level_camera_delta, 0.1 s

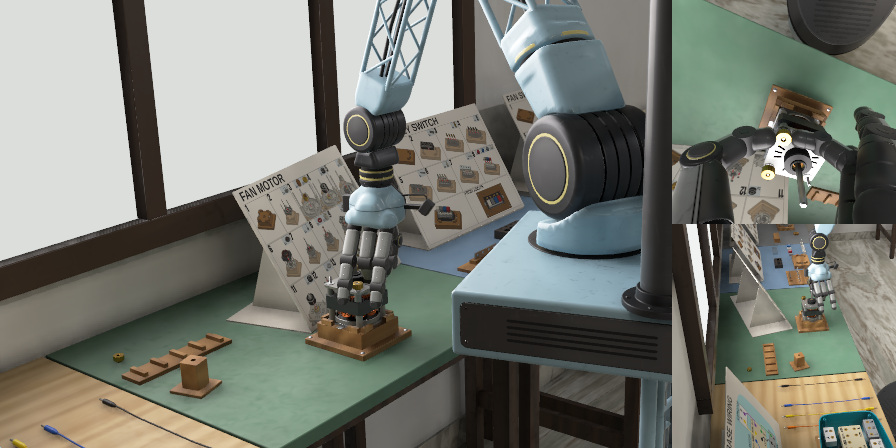R 47 607 1685, -1 100 0, -40 0 -92, 17, tips 0 -22 158, 30 100 175, 0 19 160, -30 100 175. Base. Camera 1524, -2 29 96, 100 6 0

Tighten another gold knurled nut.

R500500500500500500506t500496500i500499500m500503500r500500500 B500500500
